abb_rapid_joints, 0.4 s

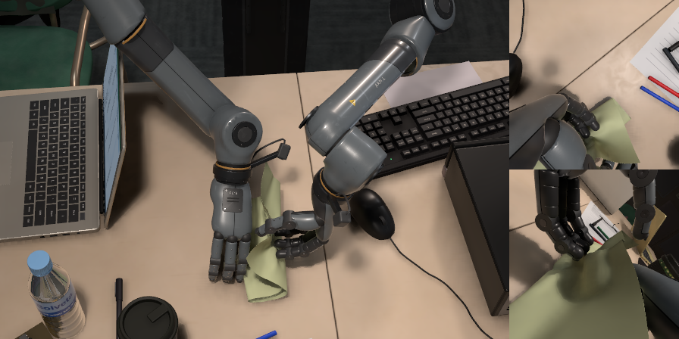R joints 83 35 -120 89 34 -50 106, 633 -82 15, 4 -16 -99, 100 2 3, 96, tips 17 -10 122, 29 106 123, 6 107 125, -18 107 121. L joints 50 18 -36 66 62 -81 131, 670 -10 98, 6 -88 -47, 3 -47 88, 51, tips 16 -13 123, 27 -81 125, 6 -81 125, -16 -81 121. Torso joints 632. Camera 1333 -57 1202, -59 1 -81, 2 100 0
T_ROB_R: MoveAbsJ [83.2,35.4,-119.9,88.6,34.2,-49.6,106.3], vmax, fine, tool0;
T_ROB_R: g_MoveTo 96.0;
T_ROB_R: Set_thumb [17.3,-10.0,121.5];
T_ROB_R: Set_index [29.1,105.9,123.4];
T_ROB_R: Set_middle [5.6,106.7,124.9];
T_ROB_R: Set_ring [-18.0,107.3,121.2];
T_ROB_L: MoveAbsJ [50.3,17.6,-36.3,65.6,61.7,-80.6,131.0], vmax, fine, tool0;
T_ROB_L: g_MoveTo 51.2;
T_ROB_L: Set_thumb [16.5,-13.1,123.3];
T_ROB_L: Set_index [26.6,-80.7,124.6];
T_ROB_L: Set_middle [5.6,-80.9,124.6];
T_ROB_L: Set_ring [-15.6,-80.6,121.4];
Set_torso [632.4];

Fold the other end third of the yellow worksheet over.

T_ROB_R: MoveAbsJ [82.8,35.2,-120.0,88.3,33.4,-49.7,106.8], vmax, fine, tool0;
T_ROB_R: g_MoveTo 95.5;
T_ROB_R: Set_thumb [17.5,-8.1,121.8];
T_ROB_R: Set_index [29.1,106.8,123.6];
T_ROB_R: Set_middle [5.6,106.6,125.0];
T_ROB_R: Set_ring [-18.0,107.7,121.1];
T_ROB_L: MoveAbsJ [50.5,16.0,-36.8,62.5,61.6,-78.8,129.8], vmax, fine, tool0;
T_ROB_L: g_MoveTo 45.8;
T_ROB_L: Set_thumb [17.5,-18.0,123.3];
T_ROB_L: Set_index [26.6,-78.6,124.6];
T_ROB_L: Set_middle [5.6,-79.6,124.6];
T_ROB_L: Set_ring [-14.6,-74.6,121.4];
